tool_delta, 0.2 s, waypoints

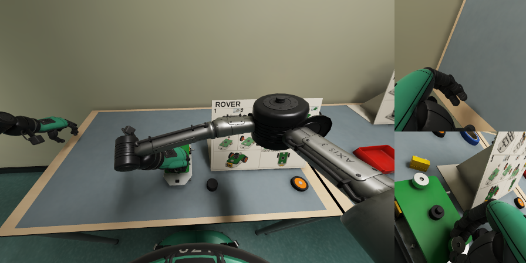R -75 443 233, 0 100 0, 83 0 55, 17, tips 12 30 124, 25 60 125, 6 64 125, -10 43 56, -22 42 51. L -607 472 404, -27 96 12, -41 0 -91, 37, tips 15 -21 124, 23 -72 125, 7 -72 125, -10 -40 66, -22 -39 59. Base. Head -2 42. Camera 1341, 0 73 68, 100 0 0

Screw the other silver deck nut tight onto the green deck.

R501500500501499499501t500499500i501500500m500501500r500500500l501500501 L501500499500500500501t500501499i500500500m500500500r500500500l500500500 B500500500
